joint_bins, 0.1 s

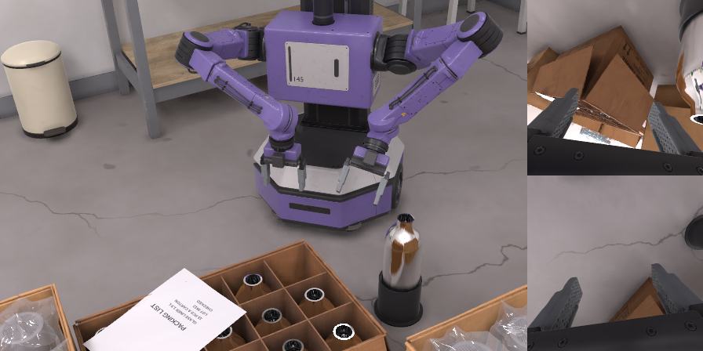R joints 109 15 63 97 85 80 -129, 460 -7 355, 0 0 -100, 0 100 0, 94. L joints 141 50 15 139 5 46 -64, 479 208 364, 72 -17 -67, 2 97 -23, 94. Torso joints 186. Camera 1888 513 1376, -78 -32 -55, -34 94 -7

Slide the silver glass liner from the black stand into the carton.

128 128 128 128 128 128 128 255 122 145 135 126 132 149 103 255 129
